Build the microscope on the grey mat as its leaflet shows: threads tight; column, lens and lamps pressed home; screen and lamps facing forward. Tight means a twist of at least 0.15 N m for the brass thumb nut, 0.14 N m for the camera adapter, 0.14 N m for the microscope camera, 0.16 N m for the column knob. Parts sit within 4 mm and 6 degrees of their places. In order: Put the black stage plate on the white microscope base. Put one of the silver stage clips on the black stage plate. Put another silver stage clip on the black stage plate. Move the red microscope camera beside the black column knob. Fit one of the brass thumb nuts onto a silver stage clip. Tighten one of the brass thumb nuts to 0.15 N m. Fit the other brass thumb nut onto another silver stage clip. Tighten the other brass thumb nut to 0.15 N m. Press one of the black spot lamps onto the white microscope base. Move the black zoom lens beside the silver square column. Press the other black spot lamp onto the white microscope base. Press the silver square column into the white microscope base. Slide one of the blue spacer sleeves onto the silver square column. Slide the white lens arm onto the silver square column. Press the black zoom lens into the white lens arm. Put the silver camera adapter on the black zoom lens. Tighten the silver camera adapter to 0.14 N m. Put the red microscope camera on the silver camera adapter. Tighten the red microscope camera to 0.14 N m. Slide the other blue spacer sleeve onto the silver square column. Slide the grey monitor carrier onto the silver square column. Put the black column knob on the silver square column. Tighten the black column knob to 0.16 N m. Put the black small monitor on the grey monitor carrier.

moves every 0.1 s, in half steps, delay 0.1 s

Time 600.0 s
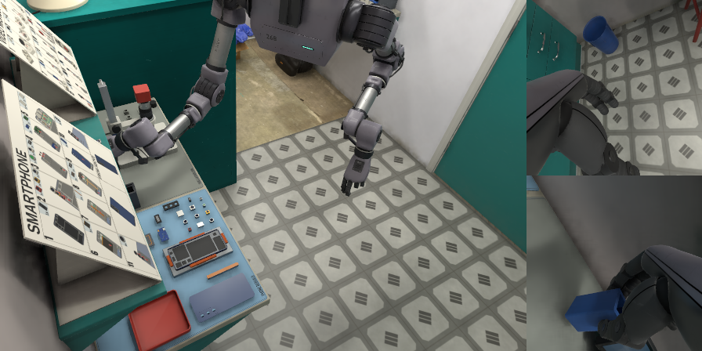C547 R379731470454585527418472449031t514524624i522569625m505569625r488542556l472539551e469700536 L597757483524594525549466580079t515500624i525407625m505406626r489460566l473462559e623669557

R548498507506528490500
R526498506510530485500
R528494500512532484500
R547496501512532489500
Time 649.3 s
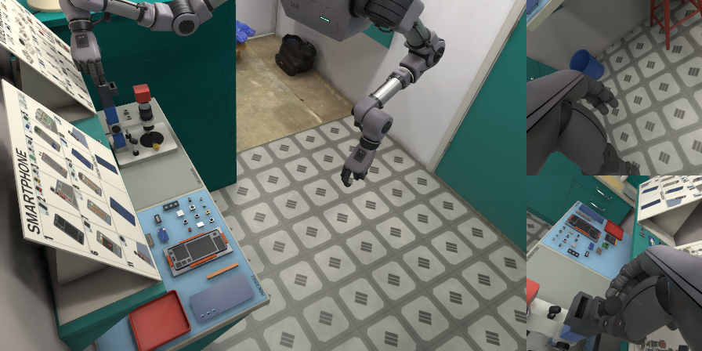C547 R381670507500600501516501401021t515529624i522565625m505564625r488542556l473539551e443647562 L596740476531594516573466559079t515500624i525407625m505406626r489460566l473462559e646651538

R502500499500604500500
R500500500498602501500
R500500500498604501500
R500500500500604500500
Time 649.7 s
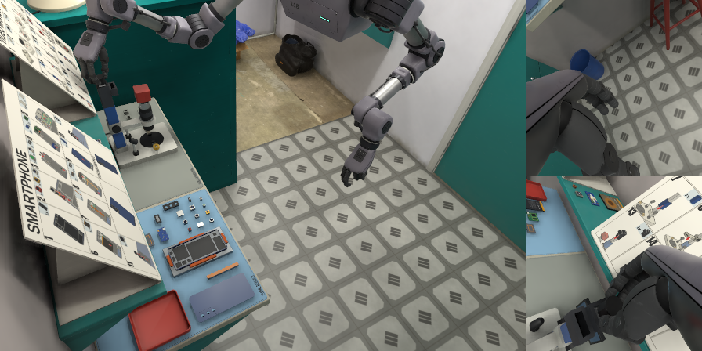C547 R381670507500600499442500418021t515529624i522565625m505565625r488543556l472540551e454660564 L596740476531594516573466559079t515500624i525407625m505406626r489460566l473462559e646651538

R499500498502604499500m500492497l500501500
R500500500502602499500
R502500499503604501500
R501500497503604501500
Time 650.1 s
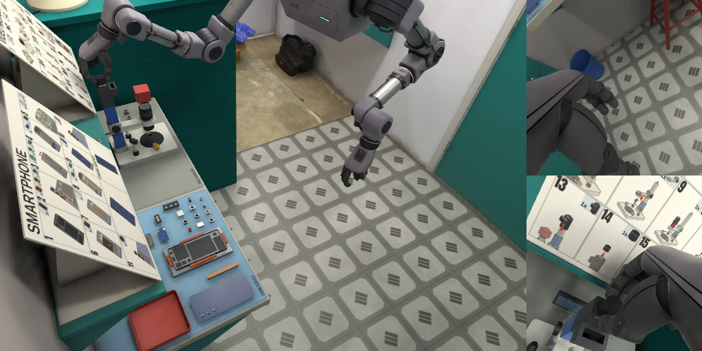C547 R381670507500600498401500483021t516529624i522565625m505565625r488543556l472540551e464663548 L596740476532594515573466559079t515500624i525407625m505406626r489460566l473462559e646651538

R499500498503602498500
R500500500503602498500
R501500497503604498500
R501500497502604499500t500506499i500497500m500497499
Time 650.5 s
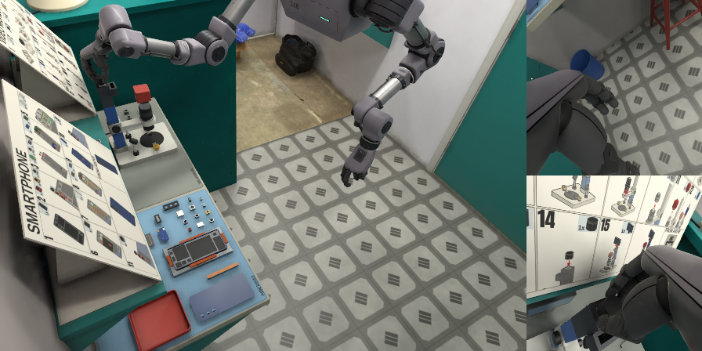C547 R380670506500600499418501557021t516529625i522565625m505564625r488543556l472540551e464654534 L596740476531594515573466559079t515500624i525407625m505406626r489460566l473462559e646651538

R500500500502602499500t499500500i500500501m500500501
R502500499502556499500t500499500i500501500m500501500
R502500499502474499500
R503502501502416499500t501500500i500501499m500501499
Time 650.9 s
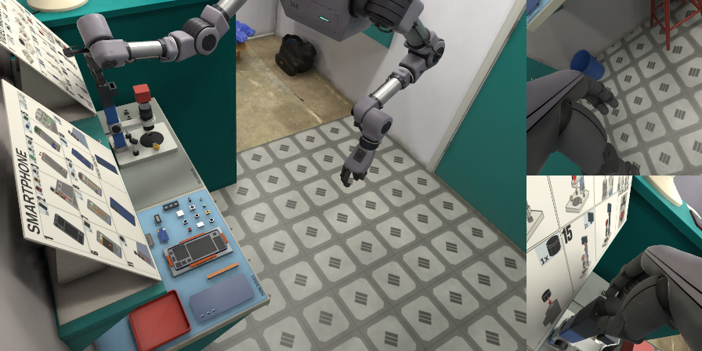C547 R380670506500600499440501580024t516527625i522567625m505566626r488543556l472540551e460646529 L595740476531594515573466559079t515500624i525407625m505406626r489460566l473462559e646651537

R503502501500400500500t500499500i500501500
R500500500498400501500t500495500i500505500m500506500
R501500502498398501500t500495500i501506500m500506500r500498504l500499504
R501500502500398500500t499496500r500499505
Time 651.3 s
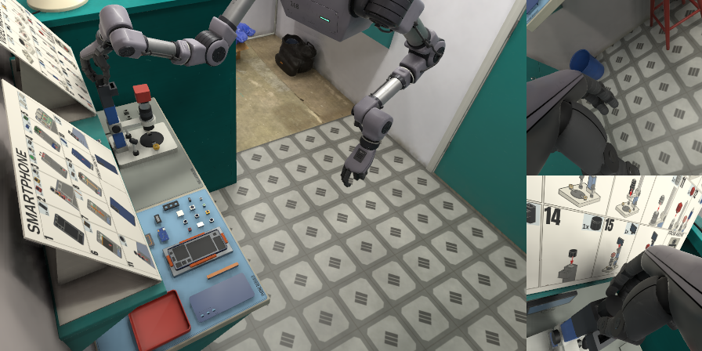C547 R381670506501600500401501516032t516524625i523571625m505571625r488542557l472540551e465660541 L596740476531594516573466559079t515500624i525407625m505406626r489460566l473462559e646651537

R501498502500398500500i500501500m500501500r500499505l500499504
R498498501498396501500i500498500r500499506l500499504
R498498501498398501500l500499504
R499500503499396498500r500499504l500499504
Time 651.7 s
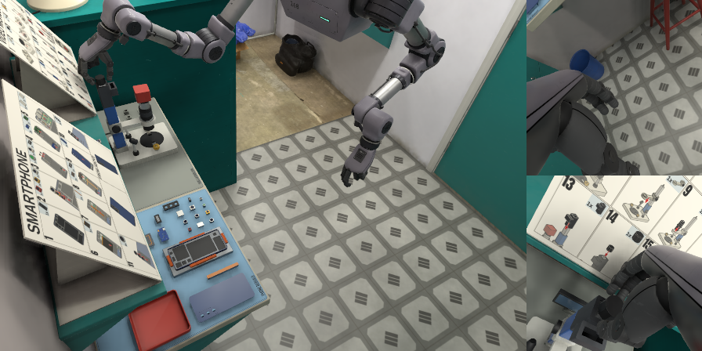C547 R381670506499600501418500442035t515522625i523572625m505572625r489540564l473539557e459663557 L596740476531594516573466559079t515500624i525407625m505406626r489460566l473462559e646651537

R499500503498400497500l500499502
R499498503496398498500
R498498501497396499500
R497498502499398498500
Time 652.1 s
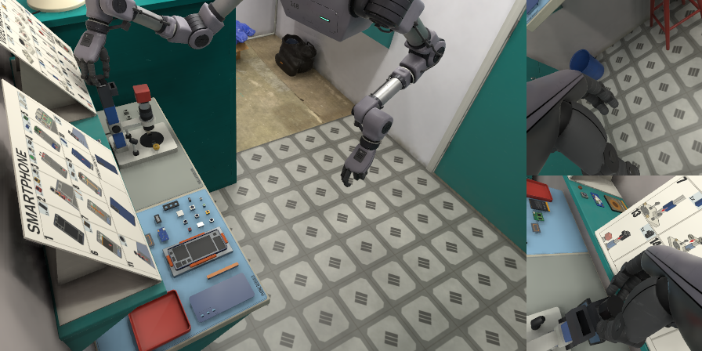C547 R381670507499600501481500402034t515522625i523571625m505572625r489540566l473538559e448654565 L596740476531594516573466559079t515500624i525407625m505406626r489460566l473462559e646651537

R497498502499398498500
R498498501499408498500t500505500i500497500m500496500
R500498500499426498500t500506500i500496500m500495500
R500498500500438500500t500506500i500496500m500495500
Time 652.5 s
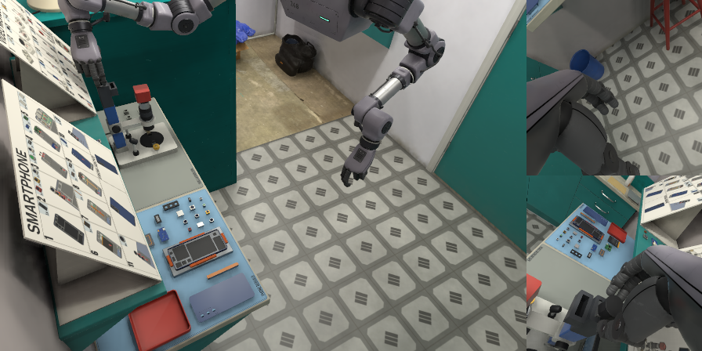C547 R380670507500600499547500412028t515526625i522569625m505569625r489540566l473538559e439637555 L596740476531594515573466559079t515500624i525407625m505406626r489460566l473462559e646651538

R498498501502444499500t500506500i500496500m500495500
R500498500502466499500t500506499i500496500m500495500
Rt500500499i500496500m500499500
Rt500503499i500499500m500499499
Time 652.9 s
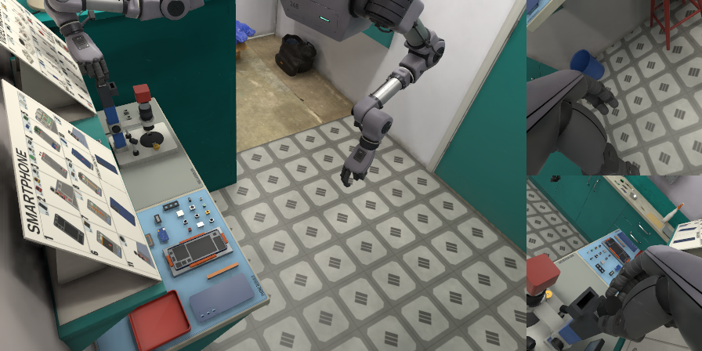C547 R380670507500600499569499428023t515528625i522565625m505565626r489540566l473538559e436624547 L596740476531594516573466559079t515500624i525407625m505406626r489460566l473462559e646651538

Rt500508498i500498499m500496498r500500499
R500500500500504500500t501514497i500497499m500494498r500500497l500500498
R500500500500524500500t501516496i500495499m500493498
R500500500500546500500i500495499r500500497l500500497
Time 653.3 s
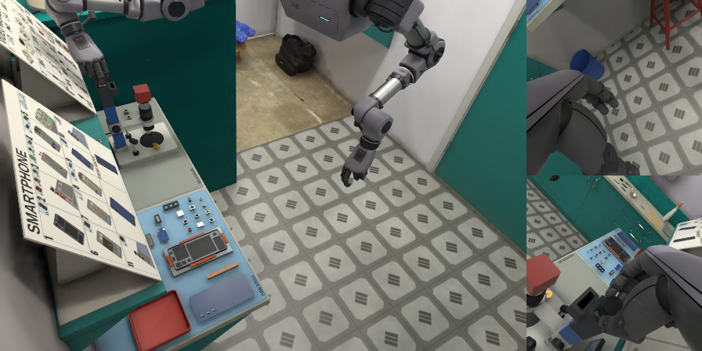C547 R380670507500600500563500422021t515529625i522565625m505565625r489540564l473538558e437629550 L595740476531594516573466559079t515500624i525407625m505406626r489460566l473462559e646651537

R502500499500558500500r500500497
R502500499500568500500t502514496i500494498l500500498
R500500500500586500500m500493497r500500497l500500498
R502502499500600500500
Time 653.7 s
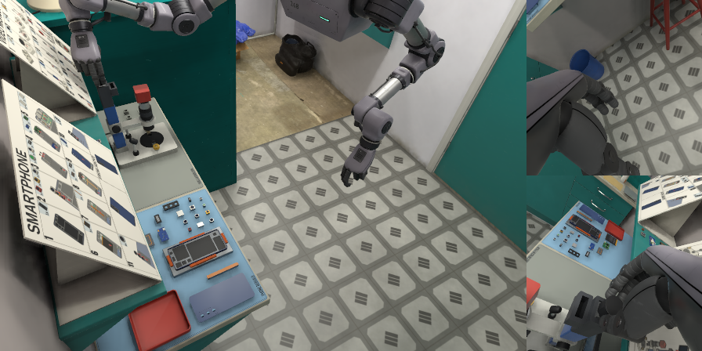C547 R381670507500600501514501401020t515530625i522565625m505565626r489540560l473538555e443647562 L596740476531594516573466559079t515500624i525407625m505406626r489460566l473462559e646651537

R502500499498600501500r500501497l500501498
R502500499498600501500
R499500498500602500500r500501498l500501498
R499500498500604500500
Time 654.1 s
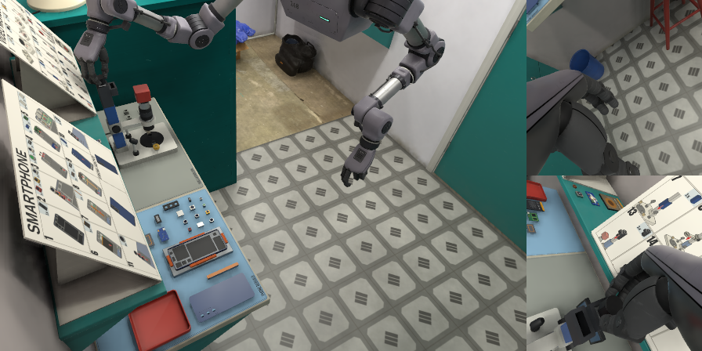C547 R381670507500600500442500418020t515530624i522565625m505565625r488541557l473539553e454660564 L596740476531594516573466559079t515500624i525407625m505406626r489460566l473462559e646651538

R499500498500604500500r500501499l500501498
R499500498502602499500
R499500498503604501500
R500500500504604500500
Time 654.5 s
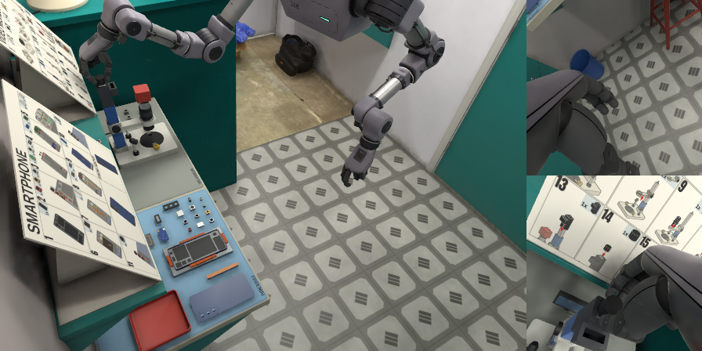C547 R381670506500600498402500482020t515530625i522565625m505565625r488542557l472540551e464663548 L596740476532594515573466559079t515500624i525407625m505406626r489460566l473462559e646651538

R500500500504604500500
R499500498504602500500
R499500498502602499500
R500500500502602499500t501507498i500497499m500496499
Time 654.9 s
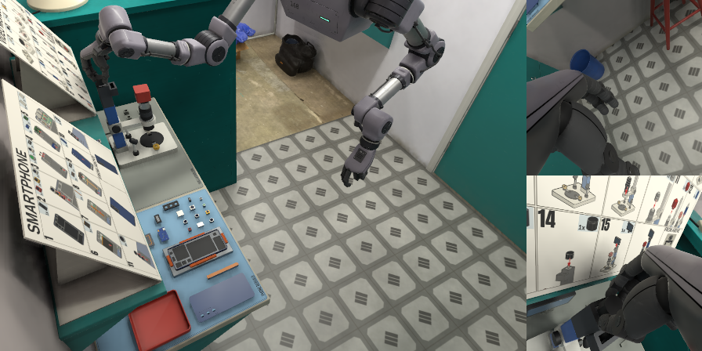C547 R380670506500600499418501557020t515530625i522565625m505565625r488542557l472540551e464654534 L596740476531594515573466559079t515500624i525407625m505406626r489460566l473462559e646651538

R500500500502602499500t501500500i500501500m500499500
Rt500499500m500501500
R500500500500472500500i500501500
R503502501500416500500t500499500i500501500m500501500
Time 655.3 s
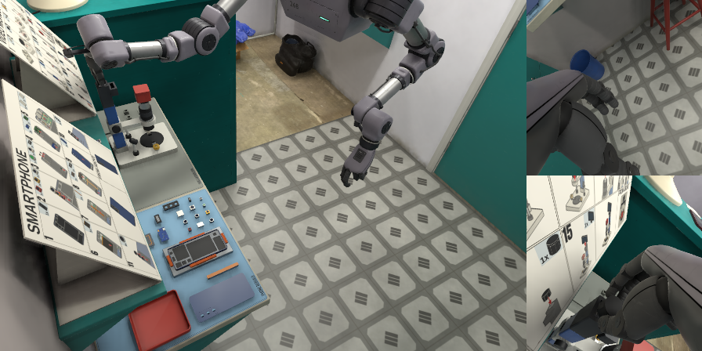C547 R380670506500600499441501581024t515528625i522567625m505566625r488542557l472540551e460646529 L595740476531594515573466559079t515500624i525407625m505406626r489460566l473462559e646651538

R504502502500398500500i500501500m500501500
R501500502500396500500t500495500i500505500m500505500
R500498500499398503500t500494500i501506500m500505500r500499504l500499504
R500500500498398501500i500505500r500498506
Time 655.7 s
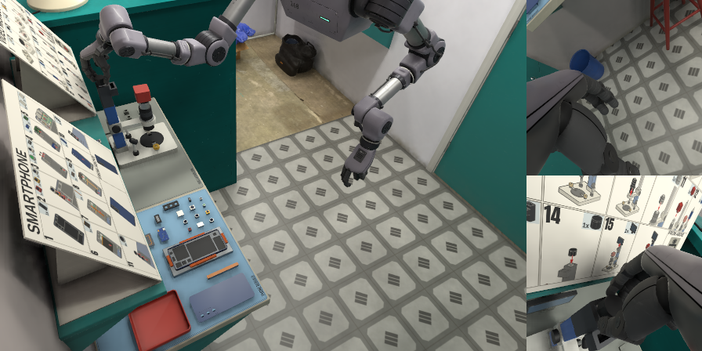C547 R381670506500600500401500517032t515524625i523571625m505570625r488542557l472539552e466660541 L596740476531594516573466559079t515500624i525407625m505406626r489460566l473462559e646651537

R501500502500398500500t500498500i500501500m500501500r500498507l500499505
R499498503500398500500i500498500r500499505l500499504
R498498501497396499500r500500504l500499504
R498500501497396499500
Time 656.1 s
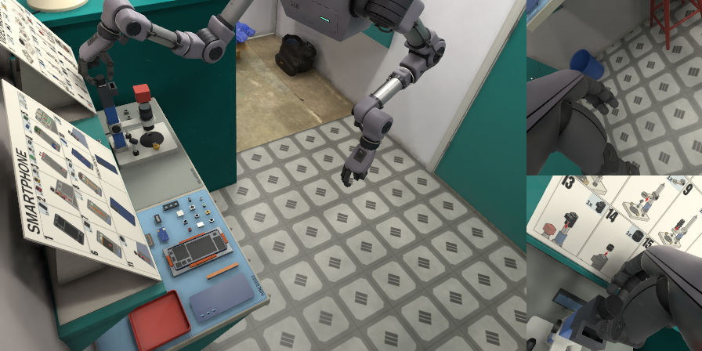C547 R381670507500600501418500443035t515522625i523572625m505571625r489540565l473538558e459663557 L596740476531594516573466559079t515500624i525407625m505406626r489460566l473462559e646651537

R499498503497398499500
R501498502499398498500
R498498501499398498500
R498498501498398497500
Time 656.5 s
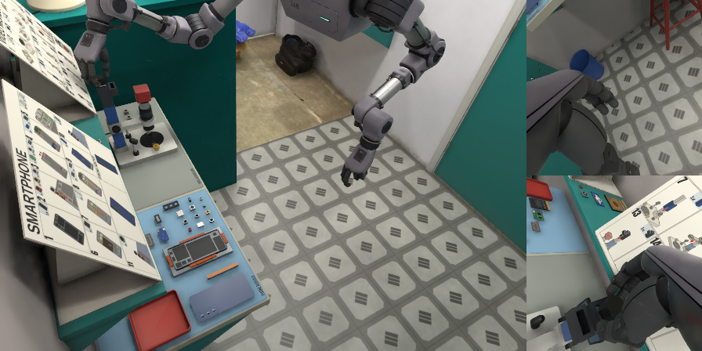C547 R381670507499600501482501402035t515522625i523571625m505571625r489540566l473538559e448654565 L596740476531594516573466559079t515500624i525407625m505406626r489460566l473462559e646651537

R497498502498400497500
R497498502499408498500t500505500i500497500m500496500
R499498498499424498500t500506500i500496500m500495500
R500498500500438500500t500506500i500496500m500495500
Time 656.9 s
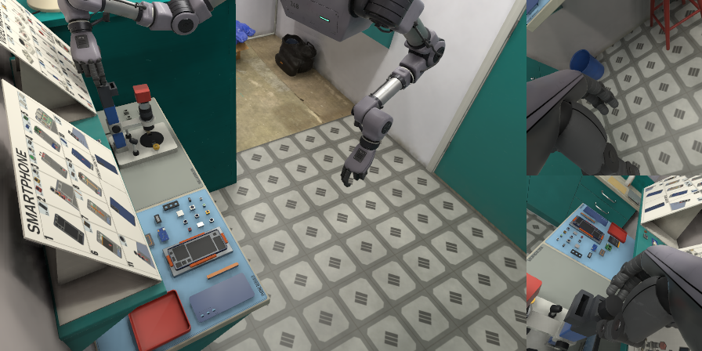C547 R380670507500600500548500412029t515525625i522569625m505568625r489540566l473538559e439637555 L596740476531594515573466559079t515500624i525407625m505406626r489460566l473462559e646651538

R500498500500446500500t500506500i500496500m500495500
R500498500500468500500t499505500i500496500m500495500
Rt499500499i500496500m500500499
R502502499503498501500t499504499i500499500m500498499
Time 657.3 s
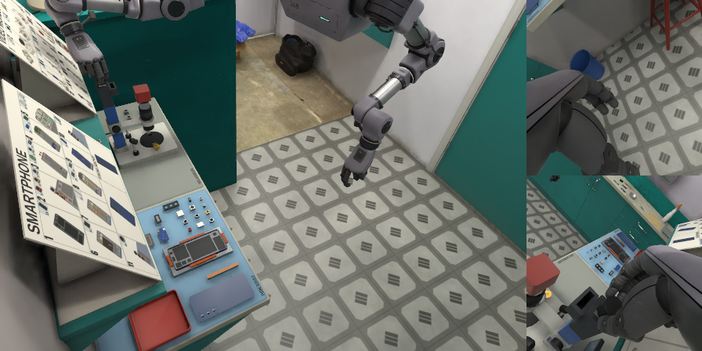C547 R380670507500600499569499427023t516528625i522566625m505565626r489540566l473538559e436624548 L596740476531594516573466559079t515500624i525407625m505406626r489460566l473462559e646651538

Rt500509497i500498499m500496498r500500499
R500500500500500500500t501514497i500497499m500493498r500500497l500500498
Rt501512497m500494498
Rr500500497l500500497
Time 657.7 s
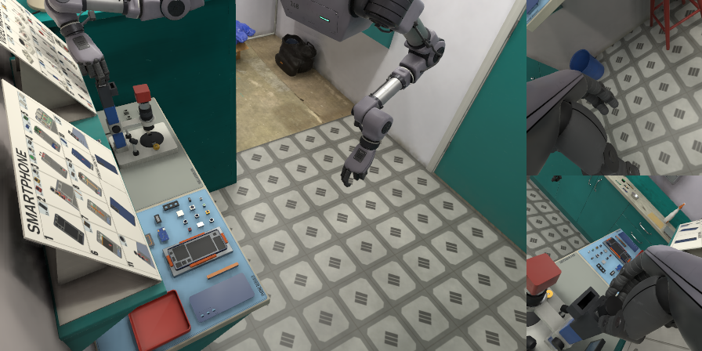C547 R380670507500600500569500428021t516529625i522565625m505565625r489540564l473538558e436624547 L596740476531594516573466559079t515500624i525407625m505406626r489460566l473462559e646651538

Rr500500497
Ri500496499l500500498
R500500500500504500500r500500497l500500498
R500500500500526500500t501512497r500501497l500500498
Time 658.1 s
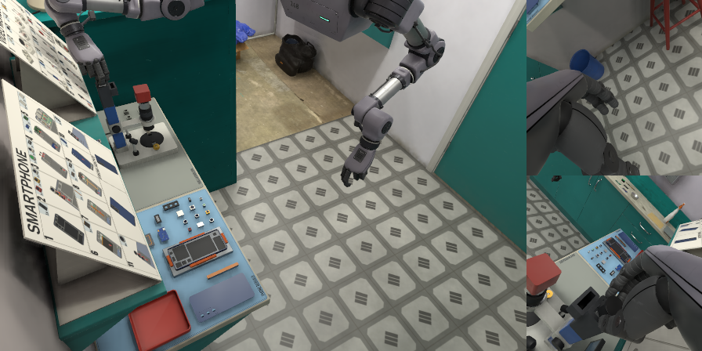C547 R380670507500600500568500427021t516529625i522565625m505565625r489540560l473538555e436625548 L596740476531594516573466559079t515500624i525407625m505406626r489460566l473462559e646651538

R500500500500548500500l500501498
R500500500500556500500r500501497l500501498
R500500500500566500500t502513497i500495499m500493498r500501498l500501498
R500500500500584500500t502515496r500501498l500501498
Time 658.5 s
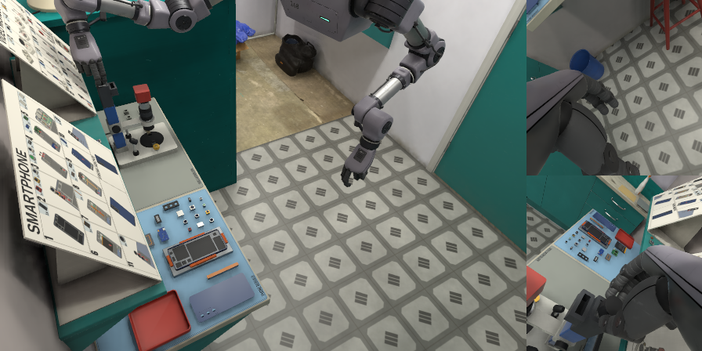C547 R380670507500600501533501406021t515529625i522565625m505565625r488542557l473539553e441642558 L596740476531594516573466559079t515500624i525407625m505406626r489460566l473462559e646651537

R502500499500600500500r500501499
R502500499498604501500t501514496m500492497r500501499l500501499
R502500499498600501500i500494498l500501499
R501502497498604501500
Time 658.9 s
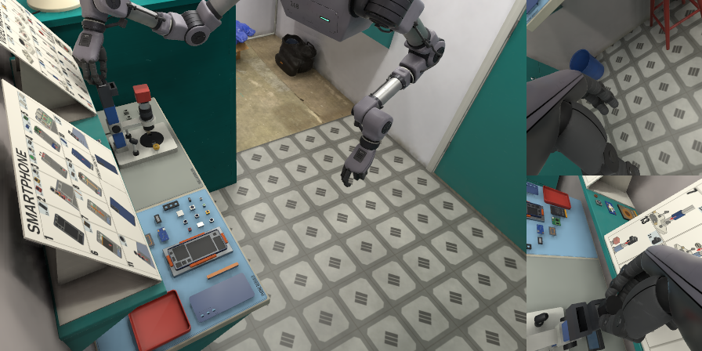C547 R381670507500600500459500409021t515530625i522565625m505566626r488543556l472540551e451658566 L596740476531594516573466559079t515500624i525407625m505406626r489460566l473462559e646651538

R499502498500604500500
R500500500502604499500
R500500500502604499500
R499500498503604501500
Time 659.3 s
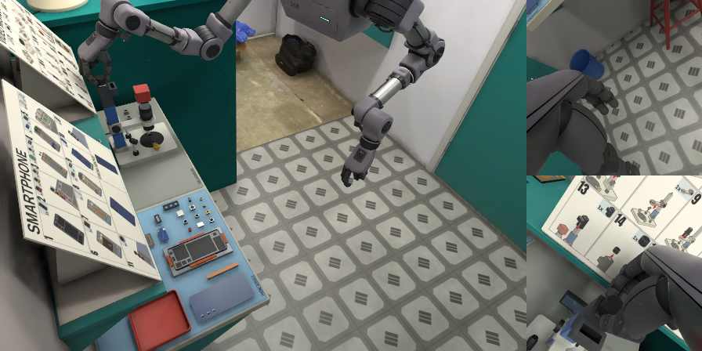C547 R381670506501600498407500464021t515530625i522565625m505565625r488543556l472540551e462664553 L596740476532594515573466559079t515500624i525407625m505406626r489460566l473462559e646651538

R499500498504602500500t503513496
R500500500503604498500
R500500500502604499500
R499500498504602500500
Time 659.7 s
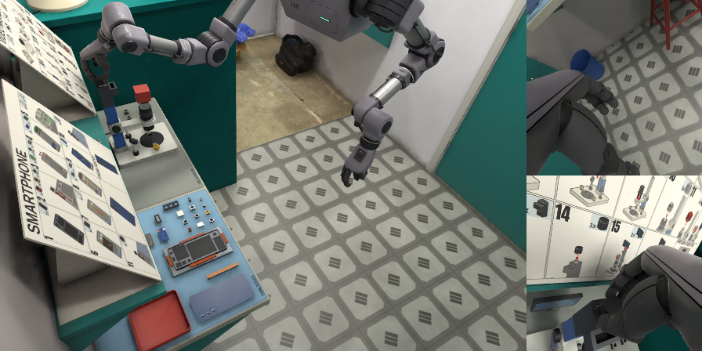C547 R380670506500600498409501540021t516530624i522565625m505565625r488543556l472540551e465657537 L596740476531594515573466559079t515500624i525407625m505406626r489460566l473462559e646651538

R499500498503602498500t500507498i500497499m500496499
R499500498502602499500t499500500i500501500m500501500
R502500499
R503500501500472500500t501500500i500501500m500501500
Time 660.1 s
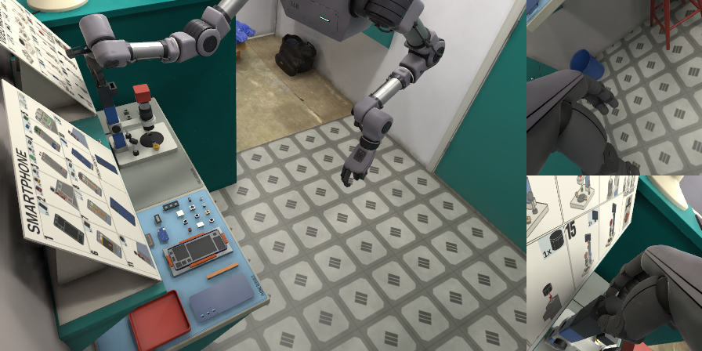C547 R380670506500600500451500587023t515528625i522566625m505566626r488543556l472540551e459643528 L595740476531594515573466559079t515500624i525407625m505406626r489460566l473462559e646651538

R503502501500416500500t501499500i500501500m500501500
R503500501501400502500i500501500
R500500500500396500500t500495500i500505500m500505500
R501500502500396500500t499494500i501506500r500498505l500499504
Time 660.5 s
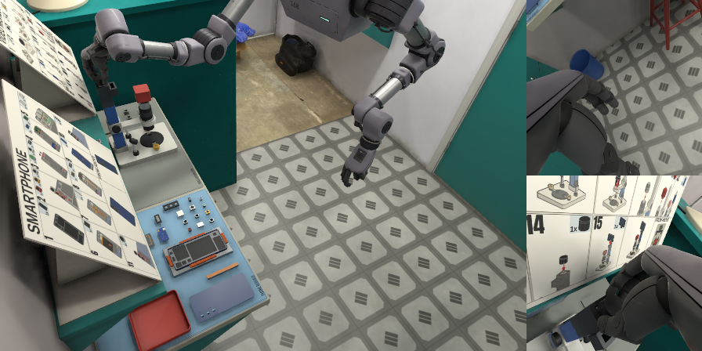C547 R381670506501600500406501535027t516527625i522569625m505568626r488543556l472540551e465658537 L596740476531594516573466559079t515500624i525407625m505406626r489460566l473462559e646651537

R501500502498398501500t499495500i500504501r500497506l501497505
R501498502498398501500r500498508l501498506
R499498503498398501500i500498500r500499506l500499505
R498498501498396501500
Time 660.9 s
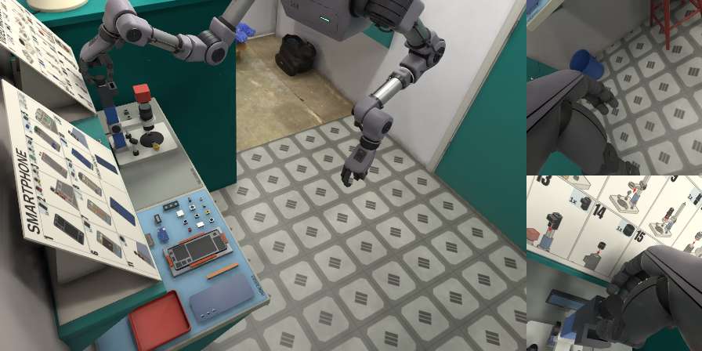C547 R381670506500600501408500460035t515522625i523573626m505572626r489540564l473538557e462664553 L596740476531594516573466559079t515500624i525407625m505406626r489460566l473462559e646651537

R498500501499396498500r500500502l500500502
R498500501499398498500l500500501
R499498503498398497500
R499498503498400497500
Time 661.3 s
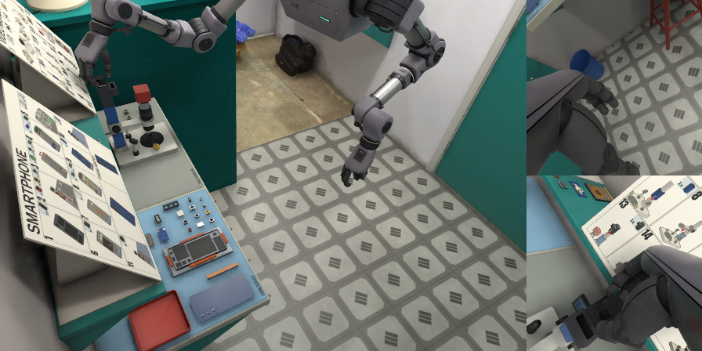C547 R381671507499600501463501407035t515522625i523571625m505572626r489540566l473538559e451657565 L596740476531594516573466559079t515500624i525407625m505406626r489460566l473462559e646651537

R497498502496398498500
R497498502497398499500
R498496501499408498500t500504500i500497500m500496500
R500498500499424498500t500506500i500495500m500495500
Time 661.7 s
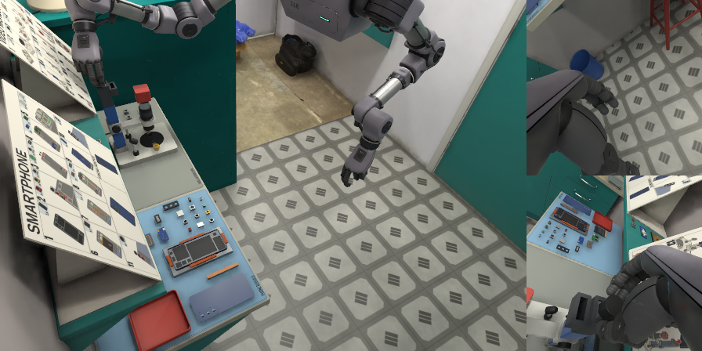C547 R380670507500600500535500406034t515522625i523571625m505571626r489540566l473538559e441642558 L596740476531594516573466559079t515500624i525407625m505406626r489460566l473462559e646651538

R500498500500436500500m500495500
R500500500500446500500t500505500i500495500m500494500
R501498497502466499500t500505500i500495500m500494500
R500498500503488501500t499500500i500495500m500494500
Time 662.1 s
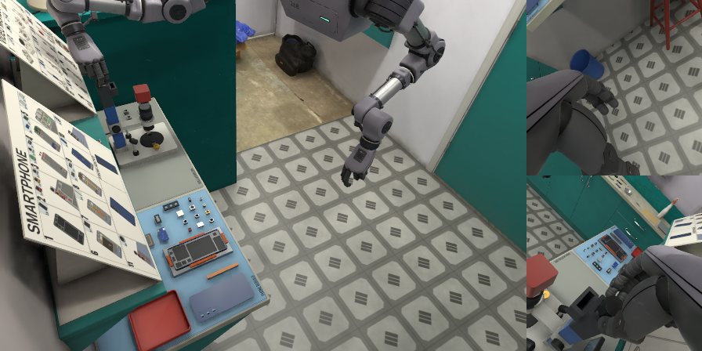C547 R380670507501600499568499427023t516527625i522566626m505565626r489540566l473538559e436624548 L595740476531594515573466559079t515500624i525407625m505406626r489460566l473462559e646651538

Rt499504499i500499500m500498499
Rt500509498i500497499m500497498r500500499l500500499
Rt500515496i500495498m500495497r500500497l500500497
R500500500500504500500i500494498m500493497
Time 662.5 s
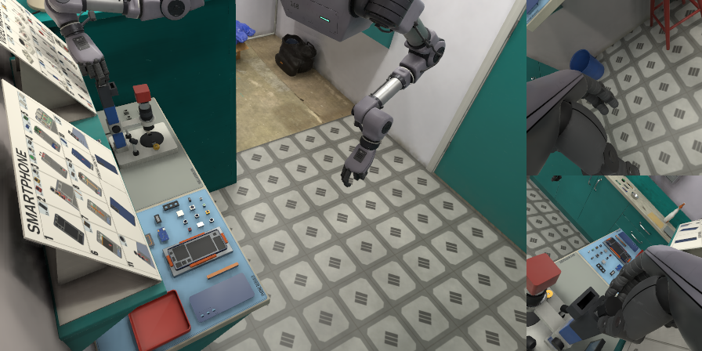C547 R380670507500600500569500427022t516528625i522565626m505565626r489540565l473538558e436624547 L596740476531594516573466559079t515500624i525407625m505406626r489460566l473462559e646651538

R500500500500524500500t500515496i499493498m500492497r500500497
R500500500500546500500r500500497l500500498
R500500500500556500500t501514496l500500498
R500500500500570500500r500500497l500500498
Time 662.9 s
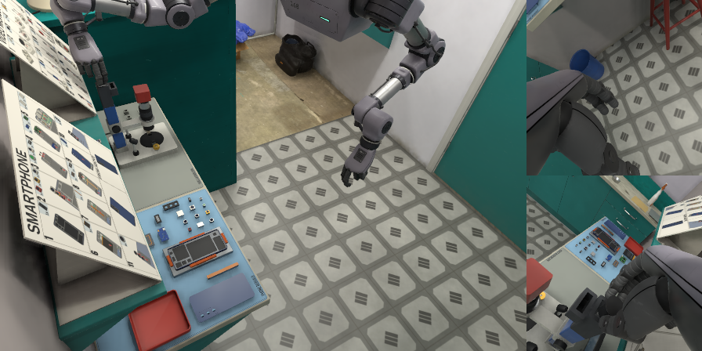C547 R381670507500600501546501411021t515529625i522564625m505565626r489540561l473538555e439638555 L596740476531594516573466559079t515500624i525407625m505406626r489460566l473462559e646651537

R500500500498588501500t502514496r500501497l500501498
R500500500498598501500
R500500500497602499500t502514496r500501498l500501498
R500500500499604498500
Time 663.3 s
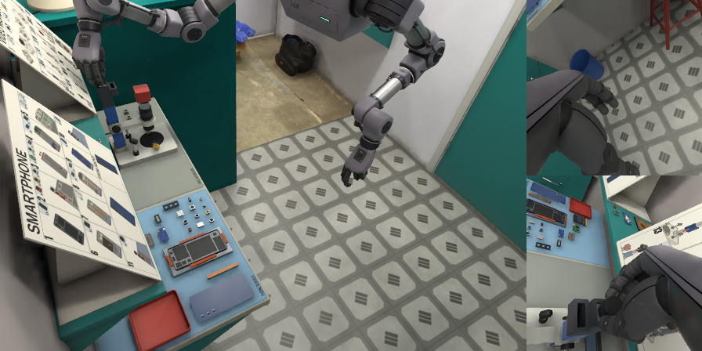C547 R381670507500600500477500403021t515529625i522564625m505565626r488541558l473539553e448655566 L596740476531594516573466559079t515500624i525407625m505406626r489460566l473462559e646651538

R500500500500604500500m500491497r500501498l500501498
R500500500500604500500
R500500500500602500500
R500500500503602501500
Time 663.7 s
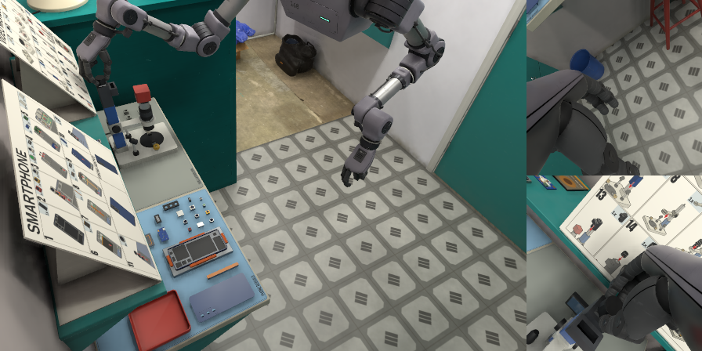C547 R381670507500600498416499446021t515529624i522565625m505565626r488542556l472540551e459664557 L596740476532594515573466559079t515500624i525407625m505406626r489460566l473462559e646651538

R502500499504604500500
R502500499503602498500
R500500500503604498500
R500500500503602498500
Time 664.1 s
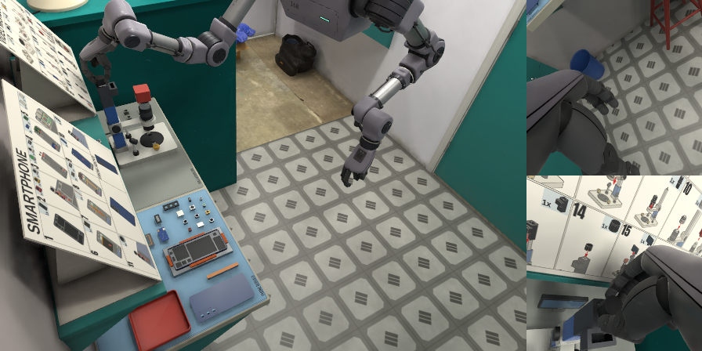C547 R380670506500600499402500522021t516529624i522565625m505565626r488542556l472540551e465660540 L596740476531594515573466559079t515500624i525407625m505406626r489460566l473462559e646651538

R502500499502602499500
R502500499502602499500t501507498i500496499m500496498
R500500500502602499500t499500500i500500501m500500501
R502500499502554499500t500499500i500501500m500501500
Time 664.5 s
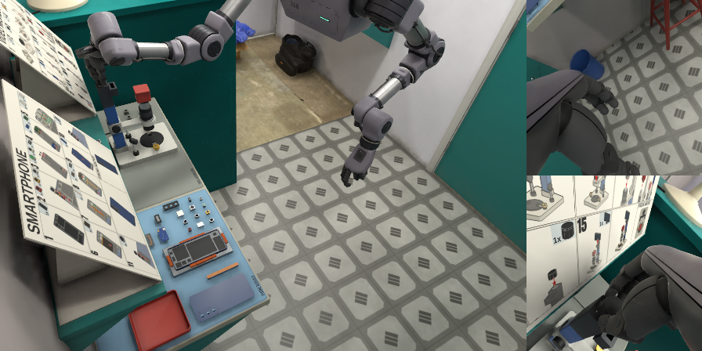C547 R380670506500600499446501584022t516528625i522565626m505565626r488542556l472540551e460645529 L596740476531594515573466559079t515500624i525407625m505406626r489460566l473462559e646651538

R502500499502472499500m500501500
R503502501500416500500t501500500i500501499m500501499
R503502501500400500500t500499500i500501500
R500500500500398500500t500495500i500504500m500505500r500500501
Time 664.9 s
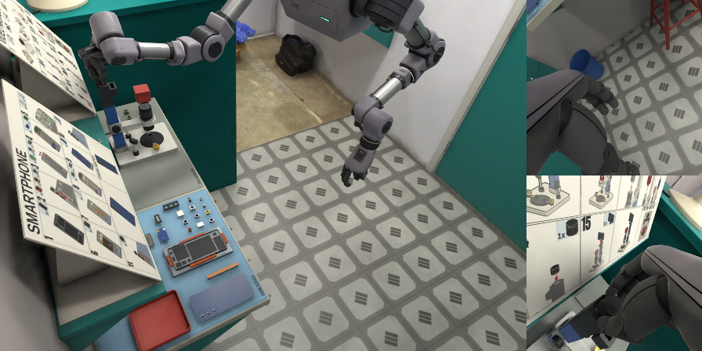C547 R381670506500600500415500553025t516527625i522568626m505567626r488542556l472540551e464655534 L596740476531594516573466559079t515500624i525407625m505406626r489460566l473462559e646651537

R500500500500398500500i501506500m500505500r500499505l500499504
R501500502498398501500t499496500i500504500r500498506l501498505
R501500502498398501500i500501500r500498507l501498506
R499498503500396500500r500499505l500499505
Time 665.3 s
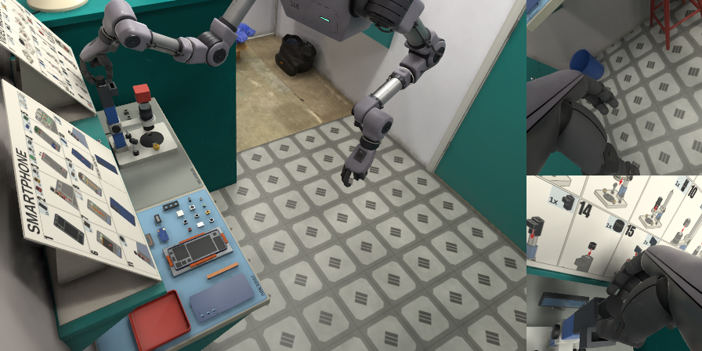C547 R381671506500600500402500479035t515523625i523572626m505572626r489540562l473538556e464663548 L596740476531594516573466559079t515500624i525407625m505406626r489460566l473462559e646651537

R499498503499396498500r500500504
R500498500497398499500
R498500501497398499500l500500501
R499500503499400498500
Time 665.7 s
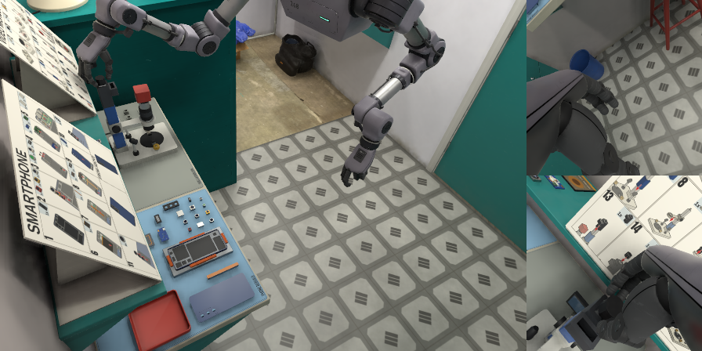C547 R381671506499600501446500416035t515522625i523572626m505572626r489540566l473538559e454660563 L596740476531594516573466559079t515500624i525407625m505406626r489460566l473462559e646651537

R498498504498398497500
R498498501498398497500
R497498502499398498500
R498498501499408498500t500505500i500495500m500495500
